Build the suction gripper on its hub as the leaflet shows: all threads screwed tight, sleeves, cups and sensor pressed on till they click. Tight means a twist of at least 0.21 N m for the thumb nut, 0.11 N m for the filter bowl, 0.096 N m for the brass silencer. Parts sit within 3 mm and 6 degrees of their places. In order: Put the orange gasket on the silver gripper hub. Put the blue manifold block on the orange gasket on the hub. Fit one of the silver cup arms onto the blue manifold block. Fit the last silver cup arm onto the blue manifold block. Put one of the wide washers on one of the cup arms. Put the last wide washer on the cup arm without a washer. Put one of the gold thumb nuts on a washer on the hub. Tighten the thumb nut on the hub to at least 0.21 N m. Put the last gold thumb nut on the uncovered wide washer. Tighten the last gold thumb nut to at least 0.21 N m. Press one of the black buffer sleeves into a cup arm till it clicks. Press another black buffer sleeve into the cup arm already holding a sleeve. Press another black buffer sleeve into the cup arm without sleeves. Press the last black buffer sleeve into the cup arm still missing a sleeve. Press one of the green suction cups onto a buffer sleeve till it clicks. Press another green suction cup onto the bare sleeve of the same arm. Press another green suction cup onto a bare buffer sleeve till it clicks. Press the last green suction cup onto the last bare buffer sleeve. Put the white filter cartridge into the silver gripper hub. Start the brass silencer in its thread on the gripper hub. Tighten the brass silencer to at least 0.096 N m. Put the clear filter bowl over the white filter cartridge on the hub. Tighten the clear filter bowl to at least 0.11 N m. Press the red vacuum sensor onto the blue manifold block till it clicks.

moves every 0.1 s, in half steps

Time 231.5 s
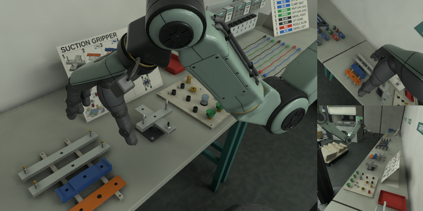C538 R474585337500600500413500549115t519487648i527625649m505626650r484626645e563582354

hold
Rm500498500
Ri497500500m500477498r500488501
Ri495500500m501448482r500451492
Ri493500499m502435455r502430465
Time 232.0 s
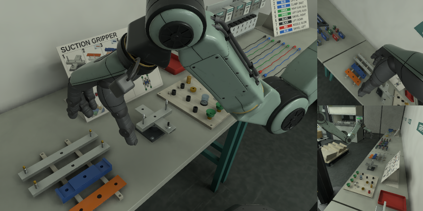C538 R474586337500600500413500549099t519487648i524624649m506586640r483593643e563582354

Rm502453449r503440438
Rm502479464r504471444
Rm501495486
Rm500498492r500500491
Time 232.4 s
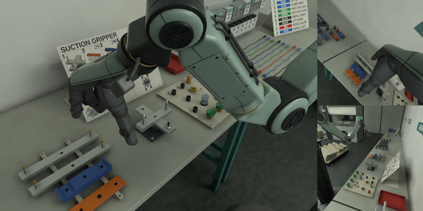C538 R474585337500600500413500549080t520487647i520621650m508552595r487548581e563582354

Ri500501500m500500494r500500498
R500498500t500503501i500497500
R501494502t500507501i500494500
R499504503t500510501i500491500
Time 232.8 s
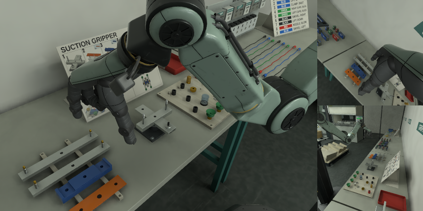C538 R474585337500600500413500549076t520490648i520617650m508553590r487548580e563582354

R497524506t500511500i500490500
R493542508500498500500t500510500i500490500
R493550508t500510500i500489500
R494556510500496500500t500511500i500489500
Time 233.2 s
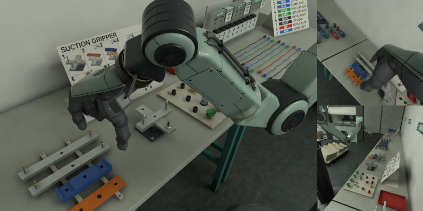C538 R473594339500600500412500548053t520505649i520602650m508553590r487548580e566585356

R494560510500496500500t500512500i500489500
R492560511t500511500i500495500
R494560510498496501500t500510500i500495500
R494560510t500503500i500495500r500500499
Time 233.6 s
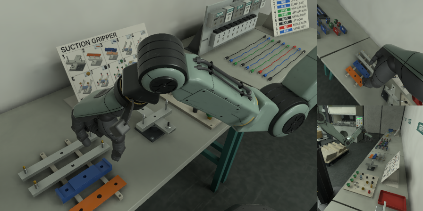C538 R471608341501600500411501546036t520518649i520594650m508553590r487548580e570590360

R494560510501496502500t501516498i502480497m500500497r500500497
R495558507501496502500t499500500i500498500m500500499r499500500
R495560507t500501500i499500500m500500501r500500501
R495560507500496500500i498509501m500500502
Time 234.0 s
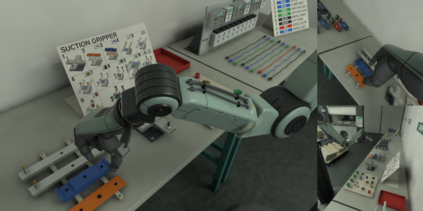C538 R470621343500600500410500543029t519522649i520588650m508552589r487548580e574594363

R496560509t500499500
R495554507499498503500
R498550505499498503500
R499540503
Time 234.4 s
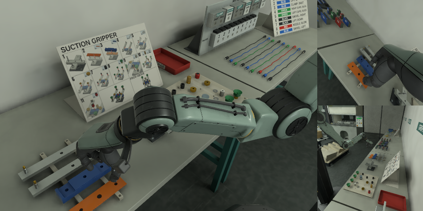C538 R469633344500600500409500542031t520522648i519591650m508553590r487548580e576596365

R500530500500498500500
R500522500
R501516502
hold
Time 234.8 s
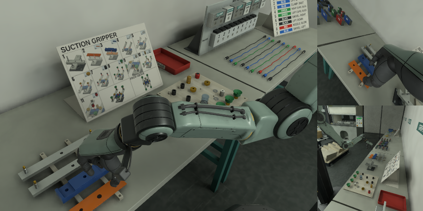C538 R469638345500600500409500541031t520522648i519591650m508553590r487548580e577597365

R500502500
hold
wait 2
R499500503
R500500504
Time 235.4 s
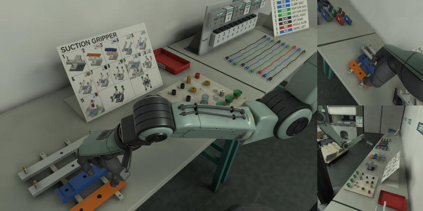C538 R469638345500600500409500541031t520522648i519591650m508553590r487548580e577597366

B500500501
B500500502
R498498501 B500500503
R497498504500502500500 B499500504
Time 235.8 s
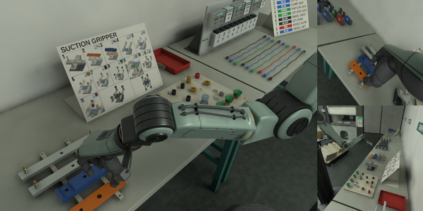C538 R469638344500600500409500540031t520522648i519591650m508553590r487548580e577597365

R499500507 B499500504
R500500509 B499500504
R498500510 B500500505
R495500512500502500500 B500500506
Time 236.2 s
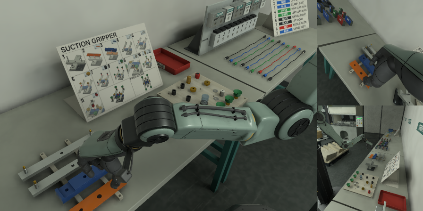C538 R469638343500600500408500540031t520522648i519591650m508553590r487548580e578597365

R496500514 B499500506
R497500515500502500500 B499500506
R497500515500504500500 B499500507
R495498516 B499500508
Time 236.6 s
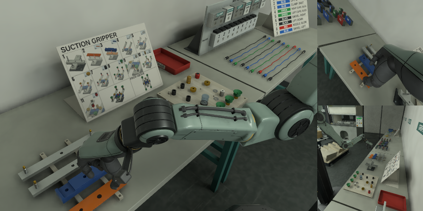C538 R469638343500600500408500540031t520522648i519591650m508553590r487548580e578597364

R494500519500502500500 B499500509
R495500521500504500500 B499500509
R495500521 B499500509
R494500523500504500500 B499500510
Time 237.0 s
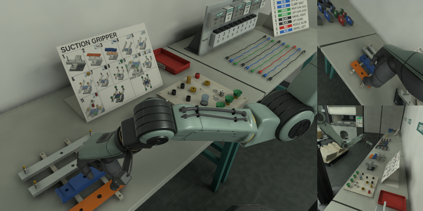C538 R469638342500600500408500540031t520522648i519591650m508553590r487548580e578597364

R494500526 B499500511
R494500526500504500500 B498500511
R492500527500504500500 B498500511
R493500529501504502500 B498500512
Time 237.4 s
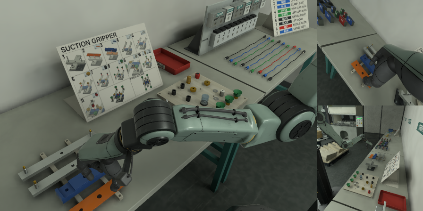C538 R469638341500600500408500539031t520522648i519591650m508553590r487548580e578597363

R494498531501504502500 B499500513
R493500533500506500500 B499500513
R490500532500506500500 B498500513
R491500534500504500500 B498500514
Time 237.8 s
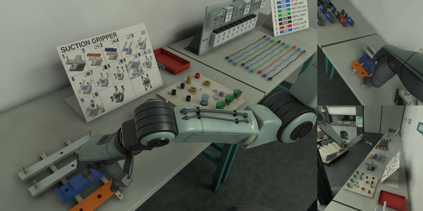C538 R469638341500600500408500539031t520522648i519591650m508553590r487548580e579597362

R491498534500504500500 B498500515
R490498537500506500500 B498500515
R489500540500506500500 B498500516
R489500540500506500500 B498500516
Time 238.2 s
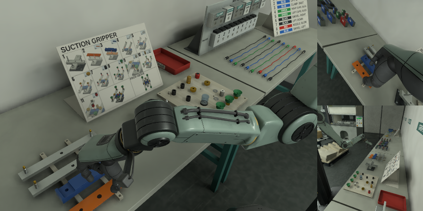C538 R470638340500600499408500538031t520522648i519591650m508553590r487548580e579597361

R489500540500508500500 B498500516
R489500542501508502500 B498500517
R490500544503506501500 B498500518
R490500544502506499500 B498500518
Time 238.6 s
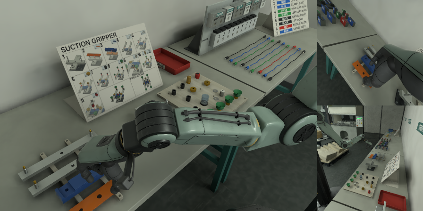C538 R470638340500600500408500539031t520522648i519591650m508553590r487548580e579597360

R488500545500506500500 B498500518
R487500548500508500500 B497500518
R487500548500508500500 B497500519
R487498548500508500500 B498500520
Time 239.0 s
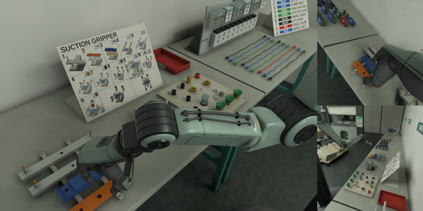C538 R470638339500600500408500538031t520522648i519591650m508553590r487548580e579597359

R489498547500508500500 B498500520
R486500550500508500500 B497500520
R485500553500508500500 B497500521
R487500552501508502500 B497500521
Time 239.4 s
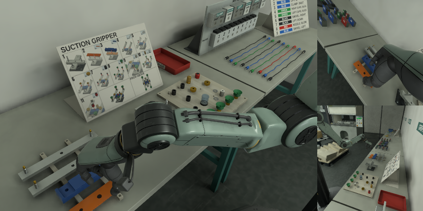C538 R470638338500600499408500538031t520522648i519591650m508553590r487548580e580596358

R485500553501508502500 B497500521
R486500555500508500500 B498500521
R485498556500508500500 B498500522
R485500556500508500500 B497500522
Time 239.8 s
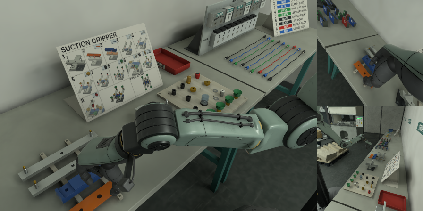C538 R470638338500600499407500538031t520522648i519591650m508553590r487548580e580596357

R485500556502508499500 B497500523
R485498558503510501500 B497500523
R485498558501510502500 B497500523
R485502560500510500500 B497500523
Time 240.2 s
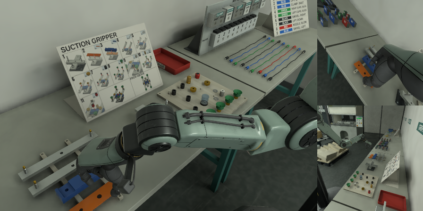C538 R470638338500600500407500538031t520522648i519591650m508553590r487548580e581596356

R483500561500510500500 B497500523
R483500561500508500500 B497500523
R485500560500508500500 B497500524
R485500560500510500500 B497500525
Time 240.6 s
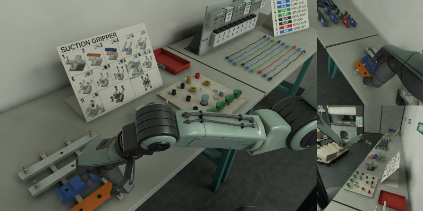C538 R470638337500600499407500537031t520522648i519591650m508553590r487548580e581595355

R485500560501510502500 B497500524
R484500563503510501500 B497500524
R483500566502510499500 B497500525
R482498564500510500500 B497500525
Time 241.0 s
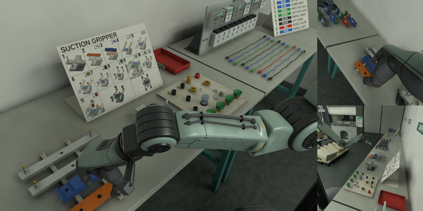C538 R470638337500600500407500537031t520522648i519591650m508553590r487548580e581594354

R482498564500510500500 B497500525
R482498564500510500500 B497500525
R482500564501510502500 B497500525
R483502566501510502500 B496500525
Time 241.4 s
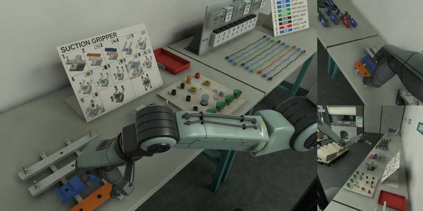C538 R470638337500600500407500537031t520522648i519591650m508553590r487548580e582593353

R483500566500510500500 B496500525
R485498565500510500500 B497500525
R483500566500510500500 B497500525
R481502567502510499500 B497500525
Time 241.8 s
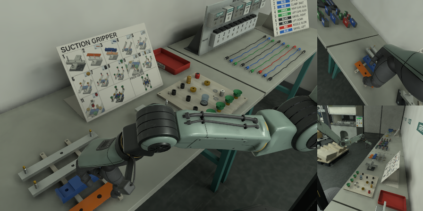C538 R470638337500600499407500537031t520522648i519591650m508553590r487548580e582593352

R483500566503510501500 B497500525
R484498563501510502500 B497500525
R482498564500510500500 B497500525
R483498566500510500500 B497500525
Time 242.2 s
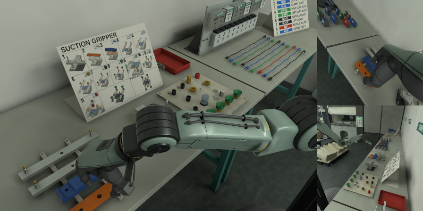C538 R470638337500600500407500537031t520522648i519591650m508553590r487548580e582591351

R483500566500510500500 B496500525
R483502566500510500500 B496500526
R482500564501510502500 B497500526
R482498564501510502500 B497500525
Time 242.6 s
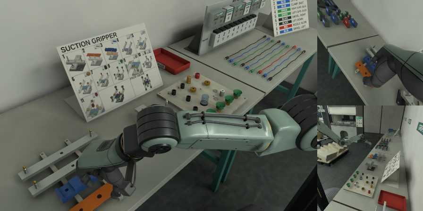C538 R470638336500600500407500537031t520522648i519591650m508553590r487548580e583590350

R481500567500510500500 B497500524
R482500568500510500500 B497500524
R483500566500510500500 B497500525
R484498563503510501500 B497500525
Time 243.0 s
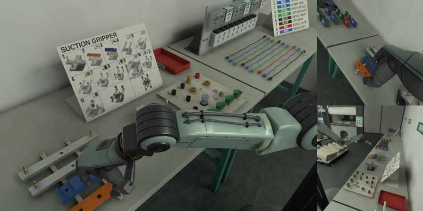C538 R470638337500600499407500537031t520522648i519591650m508553590r487548580e583589350

R484498563503510501500 B497500524
R484500563500510500500 B497500524
R484500563500510500500 B497500524
R484500563500510500500 B497500524
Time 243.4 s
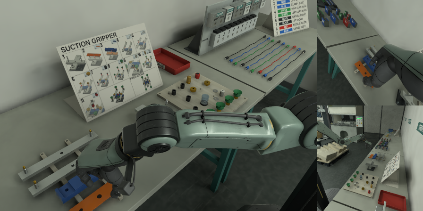C538 R470638337500600500407500537031t520522648i519591650m508553590r487548580e583587349

R484500563500510500500 B497500523
R484500563501510502500 B497500523
R483500561501510502500 B497500523
R484500559500510500500 B497500523
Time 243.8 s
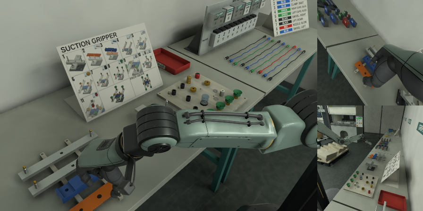C538 R470638337500600500407500538031t520522648i519591650m508553590r487548580e584586349

R485498560500510500500 B497500523
R485498560500508500500 B497500522
R486500559502508499500 B497500522
R485500558503510501500 B497500522
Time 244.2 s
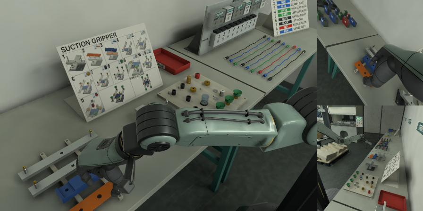C538 R470638338500600500407501537031t520522648i519591650m508553590r487548580e584584349

R485500556501510502500 B497500521
R485500558500508500500 B497500521
R485498556500508500500 B498500521
R486498555500508500500 B498500520
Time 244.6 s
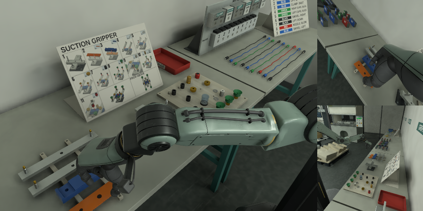C538 R470637338500600500407500538031t520522648i519591650m508553590r487548580e584583349

R485500553500508500500 B497500520
R485500553500508500500 B497500520
R487498552501508502500 B498500519
R487500552501508502500 B498500518
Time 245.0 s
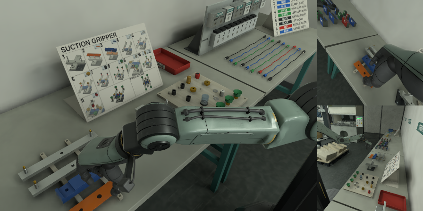C538 R470638338500600500407500538031t520522648i519591650m508553590r487548580e584581349

R486500550500508500500 B497500519
R487500548500508500500 B497500518
R490500549500508500500 B498500518
R490500549500508500500 B498500517
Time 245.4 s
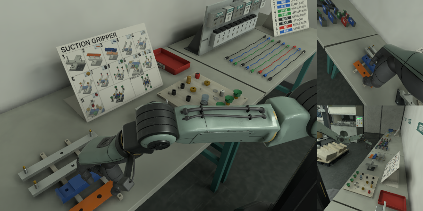C538 R470638339500600499408500538031t520522648i519591650m508553590r487548580e584579349

R488500545500508500500 B498500516
R488500545501506502500 B498500516
R488498545501506502500 B498500516
R491500543502506499500 B498500516
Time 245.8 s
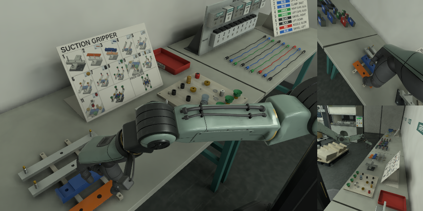C538 R470638339500600500408500539031t520522648i519591650m508553590r487548580e584578349

R489498540502506499500 B498500515
R489500540500506500500 B498500514
R489500540500506500500 B498500513
R491500539500506500500 B499500513
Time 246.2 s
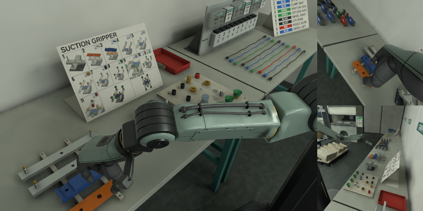C538 R470638340500600500408500539031t520522648i519591650m508553590r487548580e584576349

R490498537501506502500 B499500513
R492500532500506500500 B498500513
R492500532500506500500 B498500512
R492498536500506500500 B499500511
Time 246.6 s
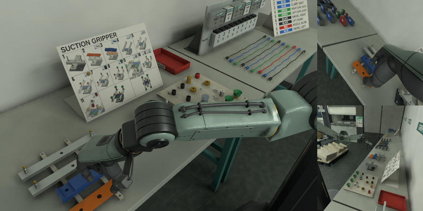C538 R469638340500600500408500539031t520522648i519591650m508553590r487548580e583574349

R493498533500504500500 B499500510
R493500529500504500500 B498500510
R495500528501504502500 B499500510
R494498526501504502500 B499500509
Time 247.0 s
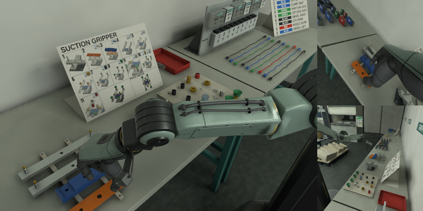C538 R469638341500600500408500539031t520522648i519591650m508553590r487548580e583573350

R494500526500504500500 B499500508
R493500524500504500500 B499500508
R496500522 B499500508
R497500520500504500500 B499500507
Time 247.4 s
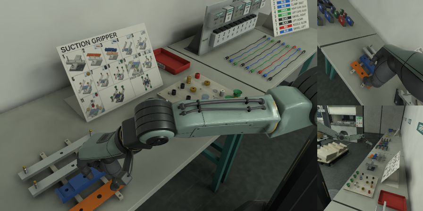C538 R469638342500600500408500540031t520522648i519591650m508553590r487548580e583572350

R497500520 B499500506
R496500518500502500500 B499500505
R495498516500502500500 B499500505
R495498516 B500500505
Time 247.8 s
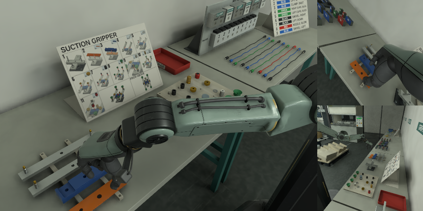C538 R469638343500600500408500540031t520522648i519591650m508553590r487548580e583571351

R496500514500502500500 B500500504
R498500513 B500500503
R498498510500502500500 B499500502
R499500507 B499500502
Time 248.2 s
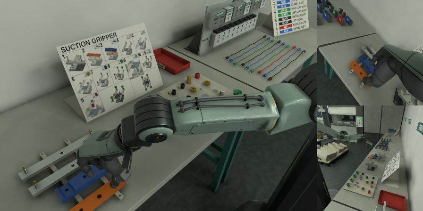C538 R469638344500600499409500540031t520522648i519591650m508553590r487548580e583571351

R499500507500502500500
R499500507
hold
B501500500
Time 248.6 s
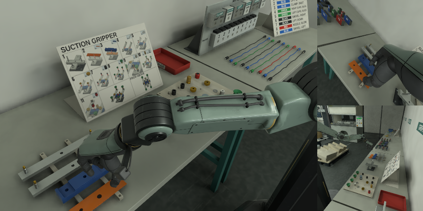C538 R469638344500600499409500541031t520522648i519591650m508553590r487548580e583570351

R504500498 B502500498
R504500500 B502500496
R504500500 B503500495
R504498500500498500500 B504500494
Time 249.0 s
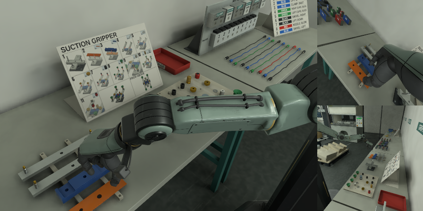C538 R469638345500600499409500542031t520522648i519591650m508553590r487548580e583572351

R505500497 B504500493
R508500494500498500500 B504500492
R510500490500498500500 B506500491
R510500490500496500500 B507500489
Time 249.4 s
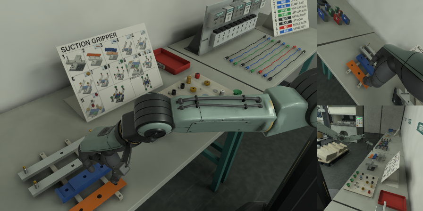C538 R469638347500600500409500542031t520522648i519591650m508553590r487548580e583574351

R510500488 B507500488
R512500484500496500500 B508500487
R515500481500496500500 B509500486
R515500481500496500500 B509500485
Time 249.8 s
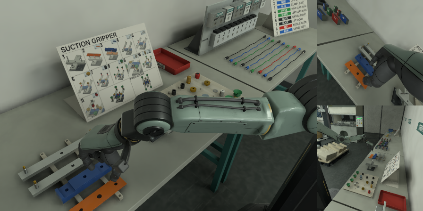C538 R468637349500600500410500543031t520522648i519591650m508553590r487548580e583578351

R516500480500494500500 B509500484
R517500477500494500500 B510500484
R516500475500494500500 B511500483
R517502473502494499500 B512500481
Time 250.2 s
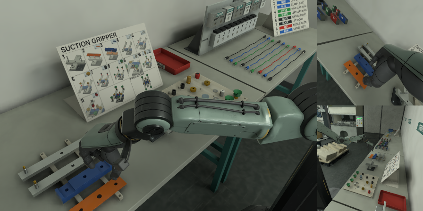C538 R468638350499600500410499544031t520522648i519591650m508553590r487548580e584582350

R520500474501492497500 B512500480
R522500473499492498500 B512500480
R521500471498492501500 B512500480
R521500468500492500500 B513500479
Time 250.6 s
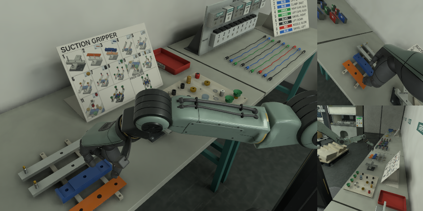C538 R468638351500600500410500544031t520522648i519591650m508553590r487548580e584586348

R522500465500492500500 B514500478
R522500465500492500500 B514500477
R522502465499492498500 B514500476
R524500464499492498500 B515500476
